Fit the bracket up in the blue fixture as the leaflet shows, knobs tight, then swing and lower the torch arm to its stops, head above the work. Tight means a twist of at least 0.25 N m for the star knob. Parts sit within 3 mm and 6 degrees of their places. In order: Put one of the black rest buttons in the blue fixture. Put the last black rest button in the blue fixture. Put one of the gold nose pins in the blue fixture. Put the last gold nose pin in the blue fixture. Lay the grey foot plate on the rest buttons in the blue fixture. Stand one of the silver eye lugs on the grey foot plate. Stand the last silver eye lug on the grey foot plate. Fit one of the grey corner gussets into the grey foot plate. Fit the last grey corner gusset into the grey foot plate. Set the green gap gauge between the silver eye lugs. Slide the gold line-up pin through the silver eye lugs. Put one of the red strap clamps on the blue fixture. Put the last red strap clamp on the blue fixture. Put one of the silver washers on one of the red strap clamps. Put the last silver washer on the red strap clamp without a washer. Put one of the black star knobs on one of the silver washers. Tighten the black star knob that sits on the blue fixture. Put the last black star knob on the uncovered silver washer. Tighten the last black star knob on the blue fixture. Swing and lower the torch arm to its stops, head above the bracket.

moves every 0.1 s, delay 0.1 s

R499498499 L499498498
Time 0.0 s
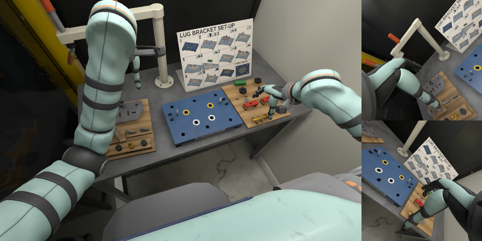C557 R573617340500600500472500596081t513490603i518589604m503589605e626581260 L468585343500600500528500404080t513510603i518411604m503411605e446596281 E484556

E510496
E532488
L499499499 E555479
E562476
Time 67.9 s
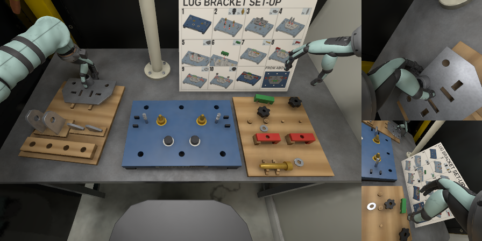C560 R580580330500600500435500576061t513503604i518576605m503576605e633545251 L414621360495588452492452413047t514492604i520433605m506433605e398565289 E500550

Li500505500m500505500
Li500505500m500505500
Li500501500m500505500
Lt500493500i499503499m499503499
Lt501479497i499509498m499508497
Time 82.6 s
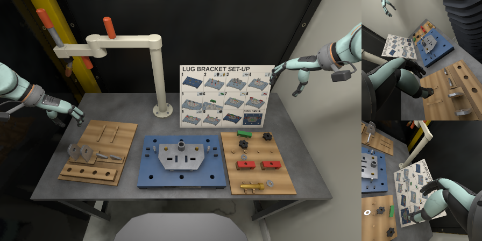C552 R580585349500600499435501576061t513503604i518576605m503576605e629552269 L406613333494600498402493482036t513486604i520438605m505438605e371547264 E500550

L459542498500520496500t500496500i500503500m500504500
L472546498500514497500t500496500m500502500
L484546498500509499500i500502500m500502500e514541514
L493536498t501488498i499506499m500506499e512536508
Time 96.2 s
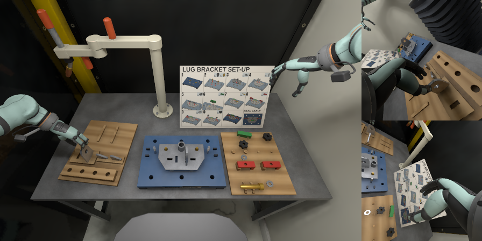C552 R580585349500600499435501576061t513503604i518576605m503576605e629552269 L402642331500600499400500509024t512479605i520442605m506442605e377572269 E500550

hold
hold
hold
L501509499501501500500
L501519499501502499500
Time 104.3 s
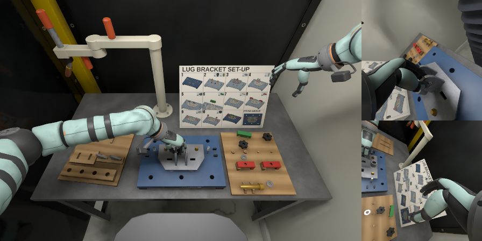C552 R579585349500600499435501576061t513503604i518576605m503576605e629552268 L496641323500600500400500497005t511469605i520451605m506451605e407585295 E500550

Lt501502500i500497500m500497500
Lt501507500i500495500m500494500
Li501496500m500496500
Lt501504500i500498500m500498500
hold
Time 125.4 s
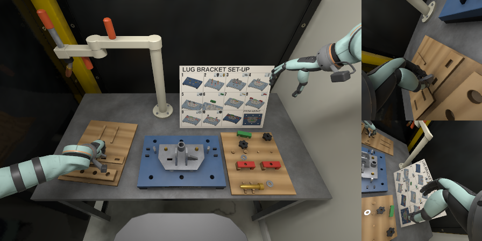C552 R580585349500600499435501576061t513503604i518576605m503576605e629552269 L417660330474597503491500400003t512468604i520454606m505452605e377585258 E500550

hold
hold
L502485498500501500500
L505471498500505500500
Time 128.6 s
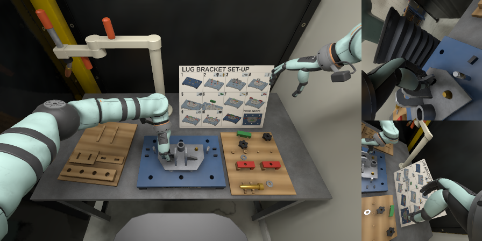C552 R579585349500600499435501576061t513503604i518576605m503576605e629552268 L489650324524597499495502600003t512469605i520454606m505452605e430576307 E500550

hold
hold
Lt504482493i497511496
hold
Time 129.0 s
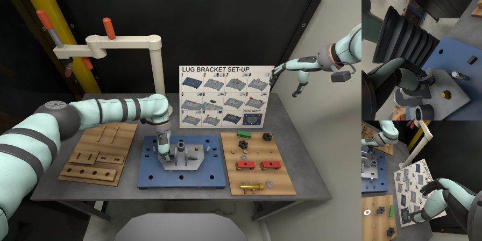C552 R579585349500600499435501576061t513503604i518576605m503576605e629552268 L489651324523597499494502600003t513469605i520454606m505452605e430576307 E500550

hold
L498498498
L498498498
hold
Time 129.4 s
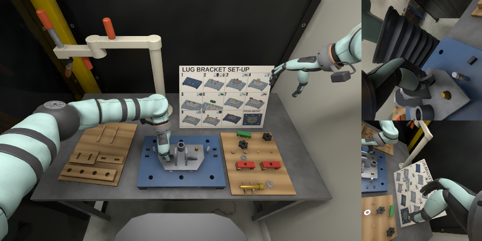C552 R579585349500600499435501576061t513503604i518576605m503576605e629552268 L489651324523597499494502600003t513469605i520454606m505453605e430576307 E500550

hold
L501500498
L503501497
L503502498
L501503499
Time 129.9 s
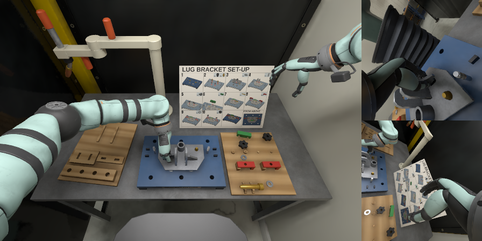C552 R579585349500600499435501576061t513503604i518576605m503576605e629552268 L490651323523597499494502600003t513469605i520454606m505453605e430576307 E500550

L499504499
L498505499
L499504499
L499503499t502482493m500507497
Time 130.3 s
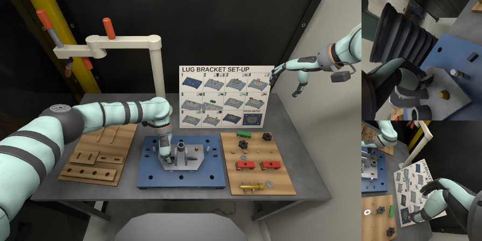C552 R579585349500600499435501576061t513503604i518576605m503576605e629552268 L490654323523597499494502600003t513469605i520454606m505453605e431578306 E500550

hold
hold
hold
R498498503501509500500t500502500i500498500m500497500 Lt502487495i499508497m499505498
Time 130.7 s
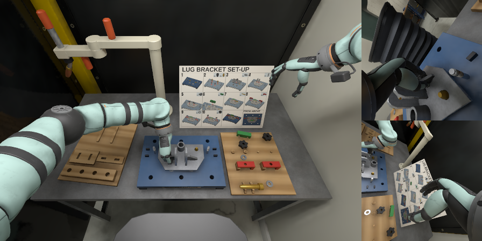C552 R579585349500600499435501576061t513503604i518576605m503576605e629552269 L490655324524597499494502600002t513469605i520454606m506453605e432579306 E500550

R497498507501519500500t500507500i500495500m500498500 L499499498t501495499i500503499m500502499
R496498510500527500500t500503500i500497500m500498500 L499496498t500501500i500499500m500499500
R494498513500533500500t500506500i500494500m500495500 L499493499t500501500i499498500
R494498514501535499500t500505500i500495500 L499487499t500501500i500498500m500498500
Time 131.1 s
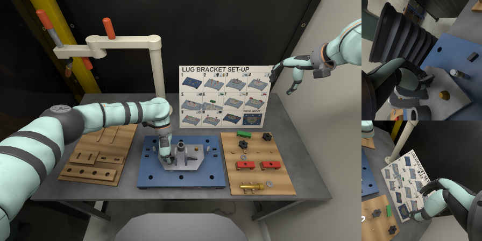C552 R578586353500600499463501593054t513507604i517572605m503574605e628551270 L490654323523597499494502600005t513470605i520453606m506452605e431578306 E500550

R495501513501534499500i500495500m500495500 L498480499t500499500i499500500m500501500
R496514511501529500500t500505500i500495500m500495500 L497468499500498500500t500502500i500498500m500497500
R496531508501523500500t500504500i500495500m500495500 L495457498499495500500i500497500m500498500e482472506
R498548505501515499500t500504500m500495500 L487450497499488501500t500507499i500492499m500492500
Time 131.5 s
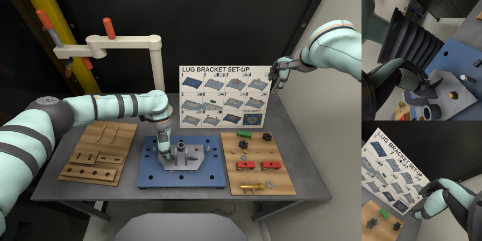C552 R577590359500600500509500600042t513512604i517566605m503568605e624551277 L489643323523597500492502600008t512471605i519451606m506450605e428573307 E500550

R499559502501507499500t500505500i500496500m500498500 L478449496499479502500t500500499i500499499m500499500
R498563500501503499500t501516497i500490498m500495498 L471458495499472503500t500505499i500495499m500494500
R498564499500502499500t500501500i500498500m500499500 L467471494498468503500t500502500i500498500m500498500
R499565499500502500500i500502500m500499500 L466482494497467502500t500508500i500492500m500492500e454481475
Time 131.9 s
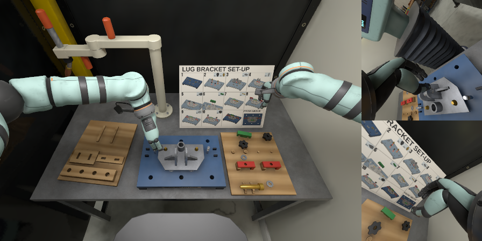C552 R576616360500600500521500598027t513522603i517558604m504563604e621564280 L479624322518598508458501591016t512475604i520447605m506445605e409558305 E500550

R500564499i500505501 L466490494497467502500t500503500i500497500m500497500e459483473
R500562499 L466495495497467502500t500507500i500493500m500493500e462486470
R500557498 L467498495497467502500t500502500i500498500m500498500e466487469
R500543498 L467499495496467502500t500507500i500493500m500493500
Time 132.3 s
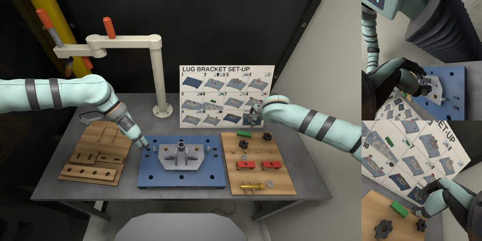C552 R577644361500600500522500598034t513517604i517562605m504563605e616579280 L464620320510599511419501558028t512481604i520440605m506439605e391550292 E500550

R501529498 L467499495496467502500t500502500i500498500m500499500
R501515498 L467499495497467501500t501507500i500493500m500494500
R500507498 L468499495497467500500t501502500i500498500m500499500
L468499495496467500500t500507500i500493500m500494500
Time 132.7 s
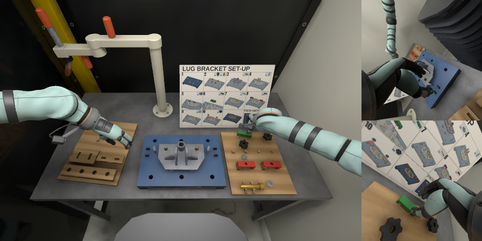C552 R577655360500600500522500598034t513516604i517562605m504563605e612586279 L449620318502600509401501510038t513486604i520435605m506435605e378544277 E500550

L467499495496467500500t500502500i500499500m499499500e487483470
L467499495497467500500t500507500i500494500m499494500e490483471
L468499496497467500500t500502500i500499500m500498500e492485473
L469499496497468499500t500506500i500494500m500494500
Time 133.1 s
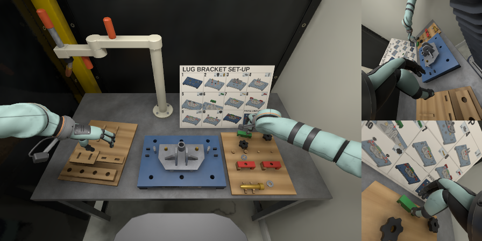C552 R577656361500600500522499598034t513516604i517562605m504563605e612586280 L435620316499600504409501460048t513491604i520430605m505430605e372537264 E500550

L470498496497470499500t500502500i500498500m500498500
L477499496498477499500t500505500i500495500m500496500
L485499497499485499500m500497500
L492499498499491500500
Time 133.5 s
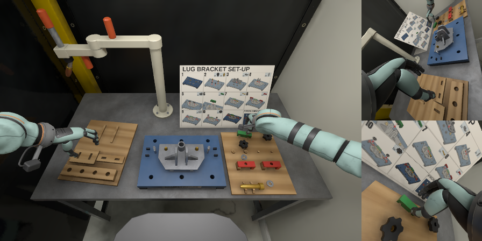C552 R577656361500600501522499598034t513516604i517562605m504563605e612587280 L423620315501600500431501427056t513495604i520426605m505426605e370533253 E500550

L496499499
L499499499500499500500
L500498499500499500500
hold
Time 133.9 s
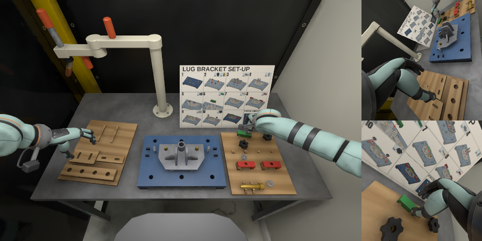C552 R577656361500600500522500598034t513516604i517562605m504563605e612587280 L421620315501600500436500423059t512497604i520425605m505425605e370533251 E500550

hold
hold
hold
R501499500 L502499499
R502499500
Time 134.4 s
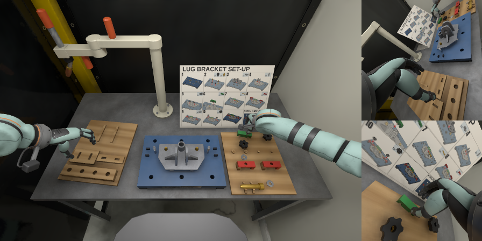C552 R577656361500600500522499598034t513516604i517562605m504563605e612587280 L421620315500600500436500423059t512497604i520425605m505425605e370533251 E500550

L502499499
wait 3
Rt500499500i500502500m500499500
Rt500493501i499508501m500492497
Rt500484501i498518501m501479483
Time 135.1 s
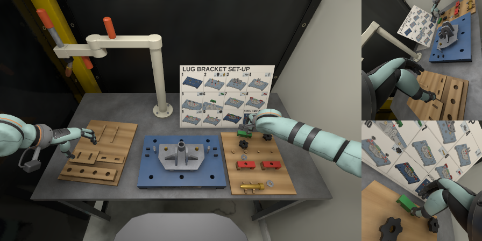C552 R577656361500600500522499598034t513516604i517562605m504563605e612586280 L422620315501600499436500423059t513497604i520425605m505425605e370533251 E500550

Rt500477500i496523499m501475466
Rt500479498i496519497m501481465
Ri498511498m500493475
Ri498504498m501498490
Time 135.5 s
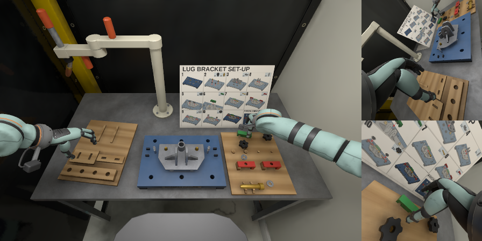C552 R577656361500600500522499598053t513496605i514585605m504537575e612586280 L422620315500600499436500423059t513497604i520425605m505425605e370533251 E500550

Rm501500495
hold
Ri500502499
Rm500500499
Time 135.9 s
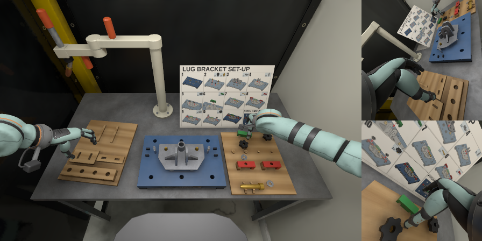C552 R577656361500600500522499598059t513490603i512586605m506536563e612586280 L422620315500600499436500423059t513497604i520425605m505425605e370533251 E500550

hold
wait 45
R500500499t500505501i500497501
R500502499500501500500t500508502
R500502499t500512502i500492502m500500498
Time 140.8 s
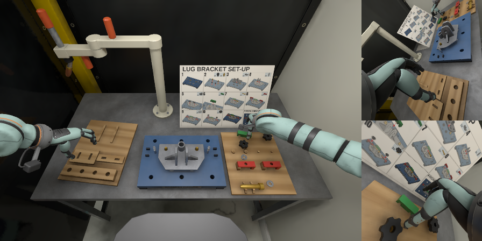C552 R577656361500600501522499598059t513491603i513587604m505536563e612587280 L422620315500600499436500423059t513497604i520425605m505425605e370533251 E500550

R499502499t500506500i500496500m500501500
R499502499t500509500i500493500
R500502499t500509500i500494499m500500501
R500502499t500511500
